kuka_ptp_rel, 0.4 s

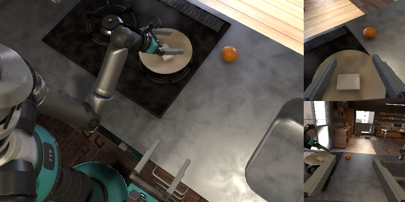R joints -5 15 0 142 -121 56 -25, 380 -35 1117, 67 74 -7, 74 -67 -3, 80. L joints 21 -7 37 119 0 -84 157, 468 378 994, 74 24 -63, 32 -95 0, 77. Torso joints 305. Camera 336 -231 1917, 2 40 -92, 99 -16 -5

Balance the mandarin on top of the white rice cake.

R: PTP_REL {A1 -0.01, A2 -0.01, A3 -0.03, A4 -0.12, A5 0.02, A6 -0.07, A7 -0.10}
L: PTP_REL {A1 16.28, A2 -0.42, A3 -3.82, A4 -17.99, A5 -13.92, A6 2.53, A7 4.93}
